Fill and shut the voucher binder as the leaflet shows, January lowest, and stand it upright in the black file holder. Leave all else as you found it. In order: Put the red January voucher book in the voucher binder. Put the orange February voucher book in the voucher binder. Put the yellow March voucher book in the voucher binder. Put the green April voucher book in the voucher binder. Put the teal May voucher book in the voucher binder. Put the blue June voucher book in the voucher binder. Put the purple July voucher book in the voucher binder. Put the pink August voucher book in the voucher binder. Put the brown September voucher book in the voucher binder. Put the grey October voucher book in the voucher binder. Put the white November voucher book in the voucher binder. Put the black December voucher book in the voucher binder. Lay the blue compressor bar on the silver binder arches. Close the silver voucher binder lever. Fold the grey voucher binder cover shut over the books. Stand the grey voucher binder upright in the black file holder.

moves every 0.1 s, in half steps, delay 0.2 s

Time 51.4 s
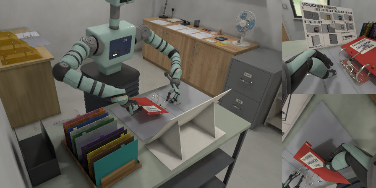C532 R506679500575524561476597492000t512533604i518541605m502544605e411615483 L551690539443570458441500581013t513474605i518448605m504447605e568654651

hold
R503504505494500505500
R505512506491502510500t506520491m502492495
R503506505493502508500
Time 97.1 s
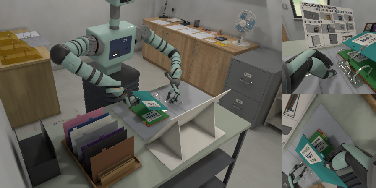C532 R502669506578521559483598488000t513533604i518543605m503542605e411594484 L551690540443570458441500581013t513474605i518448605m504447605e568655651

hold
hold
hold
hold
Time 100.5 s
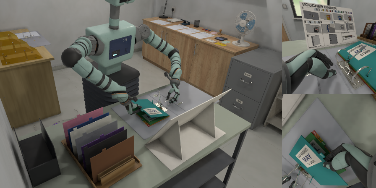C532 R504685507573537558471593477000t513532604i517544606m503543606e425596482 L551690539443570458441500581013t513474605i518448605m504447605e568654651

R499508497481478521500t500497500i500503500m500502499
R490504493488476511500t500493500i500508500m500509500
R480498485494478505500t500495500i500506500m500508500
R476484482494478505500t500498500m500505500e466512489
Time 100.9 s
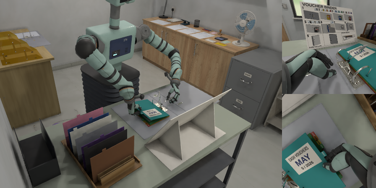C532 R503688506556558560461582458007t513529604i518548605m503547605e440587486 L551690540442570458441500581013t513474605i518448605m504447605e568654651

R478470483490474505500e464506493
R482452484482472509500e474482502
R488434486477470512500
R490428486475468513500
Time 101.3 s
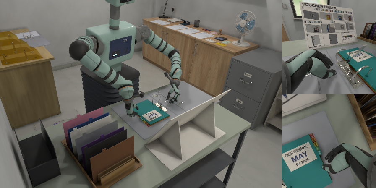C532 R499684502543563564466578447014t512526604i518552605m503553605e433588485 L551690539443570458441500581013t513474605i518448605m504447605e568655651

R488426486475468513500e497458516
R479428481473468512500e480470510
R467430471474466510500e467472511
R453434458475468507500e450478511
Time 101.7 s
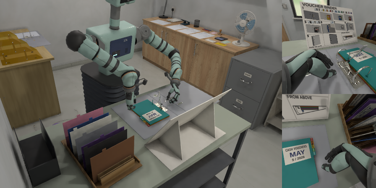C532 R496669498522578558475562426013t513526604i518552605m503553605e430579488 L551690540442570458441500581013t513474605i518448605m504447605e568655651

R443438448475468505500e426492508
R439440443476468503500e416508507
R435442441478470503500e416506513
R433444441479470502500
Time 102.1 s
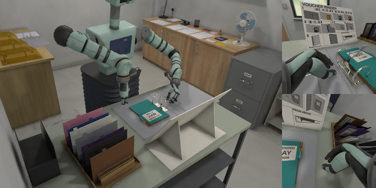C532 R484656487506589545493545411013t513526604i518552605m503553605e417574490 L551690540442570458441500581013t513474605i518448605m504447605e568655651

R433450441477468501500
R433464441477466499500
R435478441478464497500
R436494444478462495500
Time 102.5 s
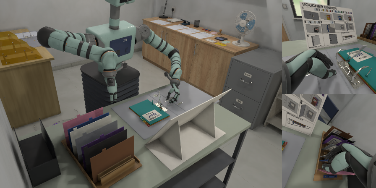C532 R470645473497596529515529406013t513526604i518552605m503553605e397577494 L551690540442570458441500581013t513474605i518448605m504447605e568655651

R437504446479462493500
R439508447480462491500
R441512450480464491500
R445522455483468493500
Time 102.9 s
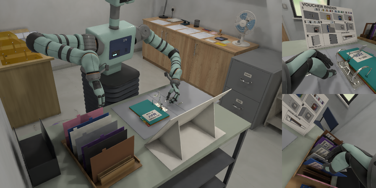C532 R454645458496599511547511412013t513526604i518552605m503553605e376588503 L551690539443570458441500581013t513474605i518448605m504447605e568655651

R455532463487472494500
R475538479490484497500
R493538496
R501522503
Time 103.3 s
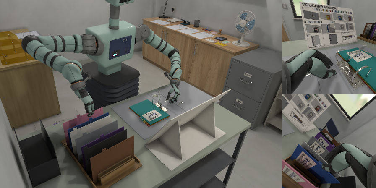C532 R445651449499600501563501422013t513526604i518552605m503553605e370592507 L551690539443570458441500581013t513474605i518448605m504447605e568655651

R501504504
hold
R499496504
hold
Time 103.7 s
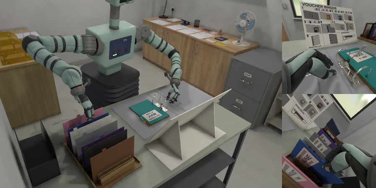C532 R445656449499600500563500422013t513526604i518552605m503553605e371592507 L551690539443570458441500581013t513474605i518448605m504447605e568655651

hold
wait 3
R501496503
hold
hold
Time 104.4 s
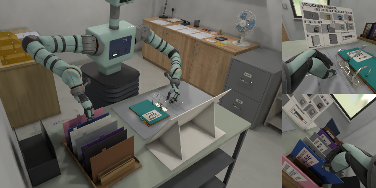C532 R445656449499600500563500422013t513526604i518552605m503553605e371592507 L551690539443570458441500581013t513474605i518448605m504447605e568655651

hold
R497510501t500504500i500496500m500495500
R498522499501498498500 L501494503
R501520498t500504500i500496500m500495500
R500512500t500504500i500495500m500495500 L501494503
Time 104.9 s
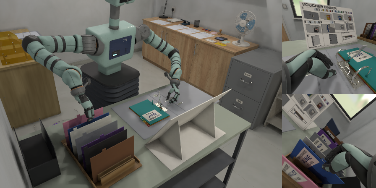C532 R445657449499600500563500422012t513527604i518552605m503552605e371592507 L551690539443570458441500581013t513474605i518448605m504447605e568655651

R499504502t500504500m500495500 L501494504
Rt500504500i500495500m500495500 L501494504
Ri500495500m500498500 L503494505
Rt501506497i500496498m501498498 L503494503
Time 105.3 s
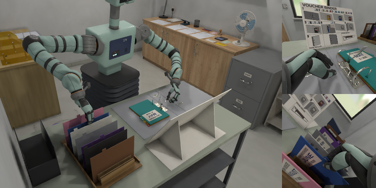C532 R445661448500600500564500423001t513532604i518546605m503545605e372591505 L552689540443570458441500581013t513474605i518448605m504447605e569654651

R499498502t502513494i499493496m501496497 L503496503
R499494502t502519491i499490494m501494496 L503496503
R499470504t502517493 L503498505
R499442504 L505498506501500498500
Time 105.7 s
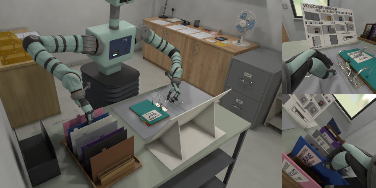C532 R445661448500600500564500423000t513533604i518544605m504544605e373591505 L552689540443570458441500581013t513474605i518448605m504447605e569653651

R499416504 L503498505
R499398502 L501500504
R501390503 L501502504500498500500
R501388503 L503502503
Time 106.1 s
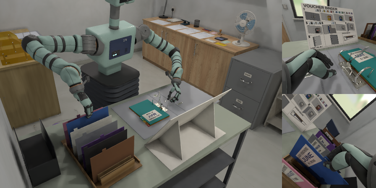C532 R445647448500600500564500423000t513534604i518544604m504544605e369592509 L553689541443571458441500581013t513474605i518448605m504447605e569653652

R499388502
R501392504500502500500 L501500503
R508404509505508504500
R514424515513514506500
